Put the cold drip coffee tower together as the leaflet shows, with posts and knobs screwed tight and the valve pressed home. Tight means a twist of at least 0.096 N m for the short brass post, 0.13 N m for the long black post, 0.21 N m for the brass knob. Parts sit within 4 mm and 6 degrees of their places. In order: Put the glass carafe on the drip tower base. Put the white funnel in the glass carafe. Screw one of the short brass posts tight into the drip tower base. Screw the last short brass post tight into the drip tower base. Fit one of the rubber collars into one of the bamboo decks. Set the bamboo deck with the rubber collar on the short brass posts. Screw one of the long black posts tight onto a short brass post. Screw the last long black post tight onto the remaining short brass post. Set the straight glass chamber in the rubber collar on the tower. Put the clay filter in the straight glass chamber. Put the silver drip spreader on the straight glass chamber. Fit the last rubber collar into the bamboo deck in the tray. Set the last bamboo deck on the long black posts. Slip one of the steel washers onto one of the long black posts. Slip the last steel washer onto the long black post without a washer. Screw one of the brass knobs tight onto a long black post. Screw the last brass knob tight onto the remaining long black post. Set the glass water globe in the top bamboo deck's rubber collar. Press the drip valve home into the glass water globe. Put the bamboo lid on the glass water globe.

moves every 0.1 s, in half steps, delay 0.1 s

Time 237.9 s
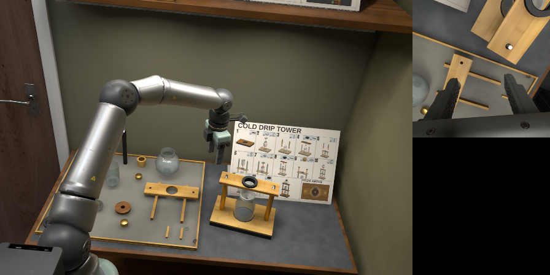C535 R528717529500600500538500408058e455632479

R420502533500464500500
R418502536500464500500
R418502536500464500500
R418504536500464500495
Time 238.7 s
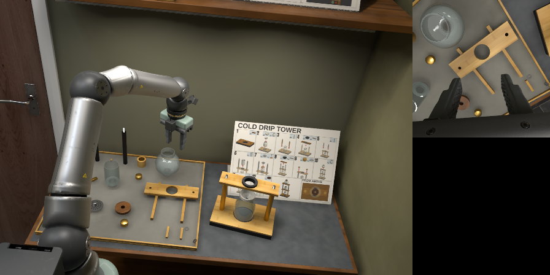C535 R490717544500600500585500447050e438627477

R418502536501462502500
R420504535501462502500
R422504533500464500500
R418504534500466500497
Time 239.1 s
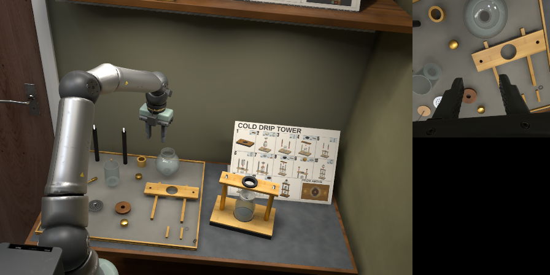C535 R472718552500600500596500473045e431628477

R415504539500472500500
R417506540500480500500
R417506540500488500500
R418506542e463532518
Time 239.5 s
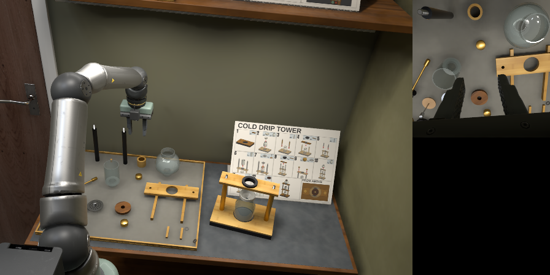C535 R454719560500600499600500494042e425631479

R418508544
R418510544
R420508541
R418506542
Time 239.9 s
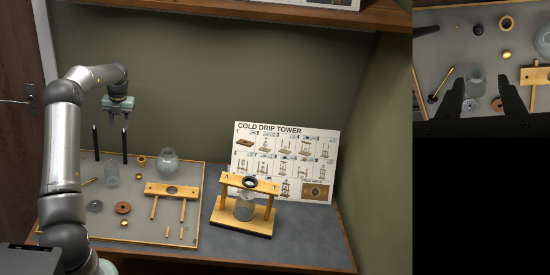C535 R436721570501600499600499496042e418639484

R418506542
R420510541
R430518539
R444524537
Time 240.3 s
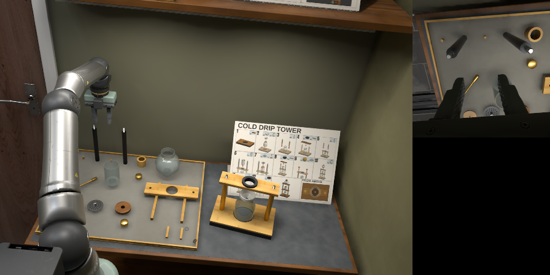C535 R417722579501600499600499496042e414651489

R464524530
R482520517
R494510508
hold
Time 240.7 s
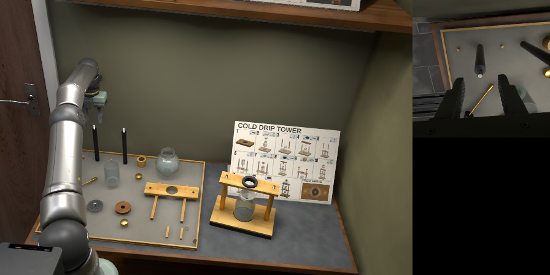C535 R409727585501600499600499496042e415666495

hold
hold
R501512502500500500496
R501526502500500500493
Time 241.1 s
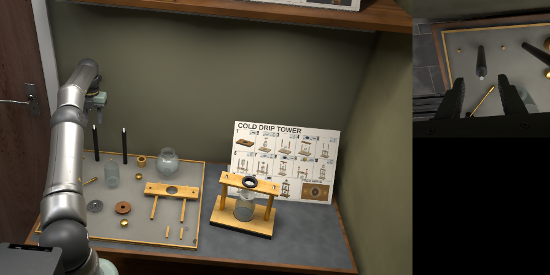C535 R408727585500600500600500496041e416667495

R501538502
R501546502
R501552502
R500552500
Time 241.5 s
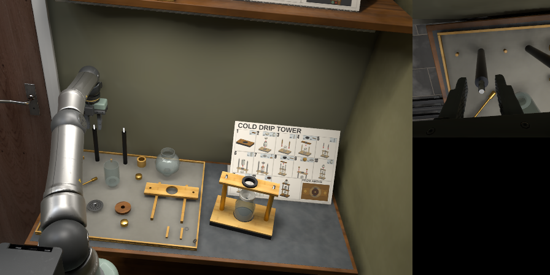C535 R409735586500600500600500496035e415670496

R500540500
R500528500
R501516502
hold
